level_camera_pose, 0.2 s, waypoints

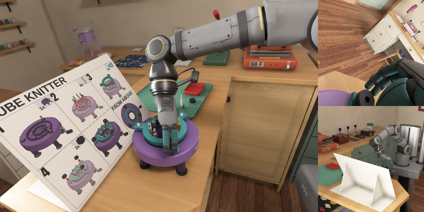R -1 303 328, 0 100 0, -8 0 -100, 36, tips 13 15 104, 18 64 105, 3 63 105. Base. Camera 425, -6 52 85, 99 11 0
R500576332500600500492500400036t500500500i500500500m500500500 B500500500

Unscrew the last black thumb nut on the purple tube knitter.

R500576332500600500440500420036i499500500
